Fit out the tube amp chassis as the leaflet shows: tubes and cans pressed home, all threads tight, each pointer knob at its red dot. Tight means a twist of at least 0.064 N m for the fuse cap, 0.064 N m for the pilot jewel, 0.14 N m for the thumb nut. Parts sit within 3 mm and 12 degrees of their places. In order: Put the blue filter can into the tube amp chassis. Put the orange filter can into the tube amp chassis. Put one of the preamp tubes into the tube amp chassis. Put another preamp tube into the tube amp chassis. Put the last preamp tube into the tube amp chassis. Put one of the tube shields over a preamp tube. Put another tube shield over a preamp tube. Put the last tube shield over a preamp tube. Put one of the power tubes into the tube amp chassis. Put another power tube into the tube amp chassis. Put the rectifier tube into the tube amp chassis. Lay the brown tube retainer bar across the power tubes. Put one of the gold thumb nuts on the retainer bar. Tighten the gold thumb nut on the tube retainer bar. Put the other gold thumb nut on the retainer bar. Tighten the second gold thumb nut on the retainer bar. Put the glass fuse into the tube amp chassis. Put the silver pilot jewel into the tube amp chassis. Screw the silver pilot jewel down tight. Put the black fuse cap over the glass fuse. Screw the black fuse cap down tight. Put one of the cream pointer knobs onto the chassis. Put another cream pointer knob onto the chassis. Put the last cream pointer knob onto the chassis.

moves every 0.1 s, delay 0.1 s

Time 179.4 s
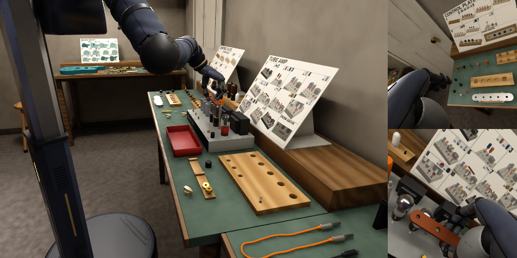C523 R518563488499600500597501524017t515531624i524562625m506563625r490543555l478542551e480516401 L410499611500600500428500430096t515512623i521394624m504394625r487393622l472396602e316478593

R511493542e511515545
R508505527e504510529
R503515512e498506512
R500513502
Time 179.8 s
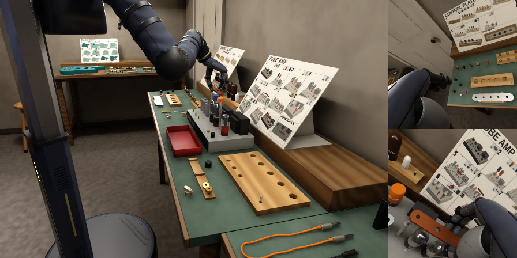C523 R522560505499600500597501524017t515531624i524562625m506563625r490543555l478542551e484523419 L410499611500600500428500430096t515512623i521394624m504394625r487393622l472396602e316478593

hold
hold
R500500499
R500501500
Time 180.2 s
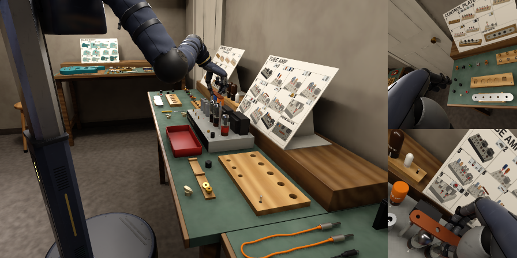C523 R522563505499600500597500524017t515531624i524562625m506563625r490543555l478542551e483524420 L410499611500600500428500430096t515512623i521394624m504394625r487393622l472396602e316478593

R500505501500501500500
R500509501
R500509500
R500507500
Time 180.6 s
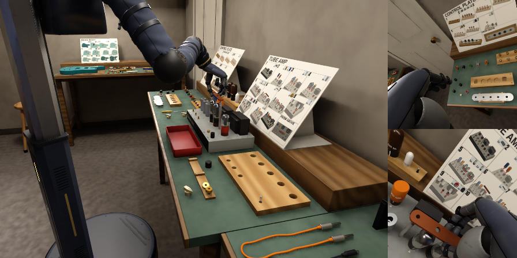C523 R522565506499600500597500523017t515531624i524562625m506563625r490543555l478542551e483525420 L410499611500600500428500430096t515512623i521394624m504394625r487393622l472396602e316478593

R500507500
R500507500
hold
R500501500
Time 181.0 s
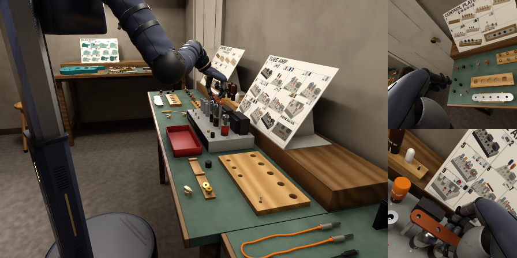C523 R522569505500600500597500523017t515531624i524562625m506563625r490543555l478542551e482525420 L410499611500600500428500430096t515512623i521394624m504394625r487393622l472396602e316478593

hold
hold
R500505500
R500509500
R499507500
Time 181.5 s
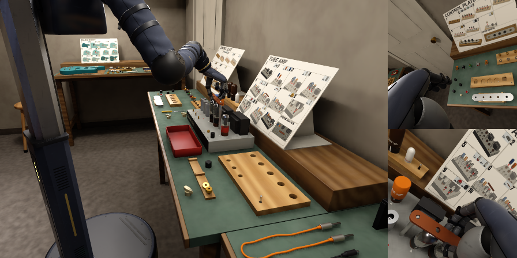C523 R522570506500600500597500523017t515530624i524562625m506563625r490543555l478542551e481525420 L410499611500600500428500430096t515512623i521394624m504394625r487393622l472396602e316478593

hold
hold
hold
Rt501508498i499496499m500496498
R500501499t501500500i500499500m500499500
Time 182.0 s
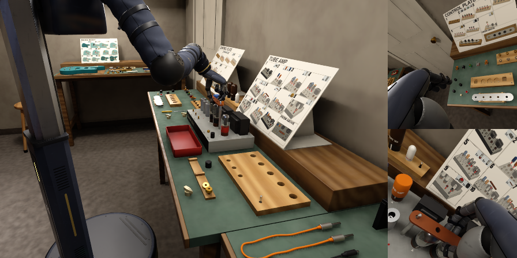C523 R522571506500600501597500523017t515530624i524562625m506563625r490543555l478542551e481526420 L410499611500600500428500430096t515512623i521394624m504394625r487393622l472396602e316478593

Rt500498500i500502500m500501500
Rt500497500i500503500m500503500
Rt500497500i500504500m500504500
Rt500496500i500505500m500506500r500499502l500499501
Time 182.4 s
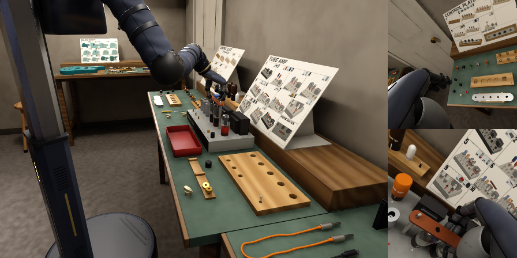C523 R522571505499600500597500523022t515528624i524565625m506565625r490543555l478542551e481526420 L410499611500600500428500430096t515512623i521394624m504394625r487393622l472396602e316478593

Rr500496504l501497503
Ri500503500r500499505l500499504
Rr500499503l500499503
Rt500499500r500500506l500500506
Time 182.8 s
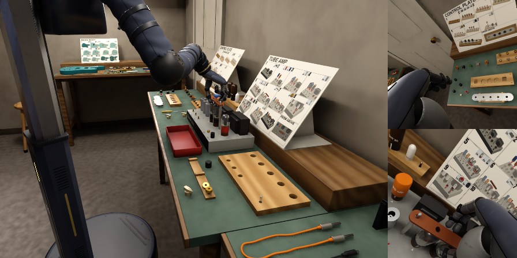C523 R522571505499600500597500523030t515524624i524570625m506570625r490541560l478540554e481526420 L410499611500600500428500430096t515512623i521394624m504394625r487393622l472396602e316478593

R500496500
R501489500r500499505
R501485500r500500502
R500485500
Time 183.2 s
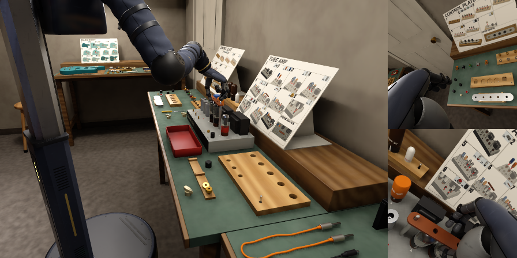C523 R522568505500600500597500523031t515524624i524570625m506570625r490540565l478540559e481525420 L410499611500600500428500430096t515512623i521394624m504394625r487393622l472396602e316478593

R499489500
hold
R500499500
hold
